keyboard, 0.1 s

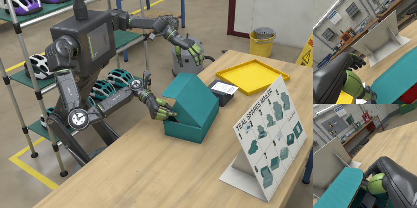R 25 790 1112, 92 34 -20, -21 0 -98, 0, tips 16 40 124, 17 53 125, 7 45 62, -10 42 56, -22 41 51. L 104 656 1302, 26 94 -21, -74 33 58, 80, tips 15 1 125, 21 -94 126, 4 -95 126, -13 -95 122, -27 -89 109. Base. Camera 1768, -4 55 83, 100 7 0

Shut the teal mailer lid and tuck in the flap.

R> s1 L> a12 f1 s19 q2 x15 thumb 0 -3 0 index 0 4 0 middle 0 5 0 ring 0 4 0
